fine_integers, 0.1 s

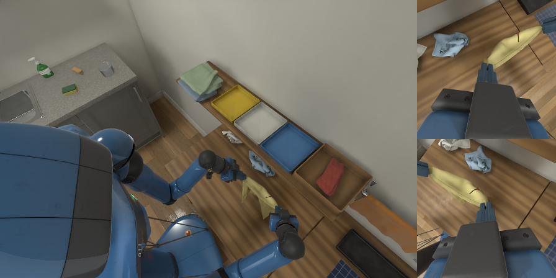R 536 -82 246, 34 56 -75, 85 -52 0, 2. L 477 110 245, 57 -30 -76, -46 -89 1, 2. Base. Camera 260 -185 1138, 15 52 -84, 91 -41 -9
53637,-8220,24615,-23220,-12984,-8677,216,47700,10980,24479,27184,-6614,9984,238,0,0,0

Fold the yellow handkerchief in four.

53725,-8269,27054,-23101,-12649,-9101,0,48228,11036,26921,26988,-6602,10462,0,-1,-4,-2
